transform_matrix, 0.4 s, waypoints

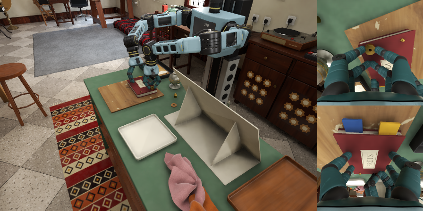R 536 -33 56, 0 40 -92, -100 -2 0, 80, tips 19 -48 131, 19 48 131, -19 48 132, -19 -48 131. L 500 63 50, 0 0 -100, 95 -30 0, 18, tips 18 17 129, 19 -17 130, -19 -5 127, -19 5 127. Base. Camera 892 888 621, -37 -69 -62, -88 47 0
right matrix: 0.018 -1.000 -0.003 0.536 -0.916 -0.017 0.401 -0.033 -0.401 -0.005 -0.916 0.056; gripper: 0.080; thumb: 0.019 -0.048 0.131; index: 0.019 0.048 0.131; middle: -0.019 0.048 0.132; ring: -0.019 -0.048 0.131
left matrix: 0.301 0.954 0.000 0.500 0.954 -0.301 0.000 0.063 0.000 0.000 -1.000 0.050; gripper: 0.018; thumb: 0.018 0.017 0.129; index: 0.019 -0.017 0.130; middle: -0.019 -0.005 0.127; ring: -0.019 0.005 0.127
base: 0.000 0.000 0.000

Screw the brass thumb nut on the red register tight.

right matrix: 0.018 -1.000 -0.009 0.536 -0.913 -0.020 0.408 -0.032 -0.408 0.001 -0.913 0.047; gripper: 0.065; thumb: 0.019 -0.047 0.131; index: 0.019 0.043 0.132; middle: -0.019 0.049 0.132
left matrix: 0.587 0.810 -0.001 0.496 0.810 -0.587 0.002 0.066 0.001 -0.002 -1.000 0.050; gripper: 0.002; thumb: 0.019 -0.002 0.121; index: 0.019 0.013 0.115; middle: -0.019 0.013 0.116; ring: -0.019 -0.012 0.117
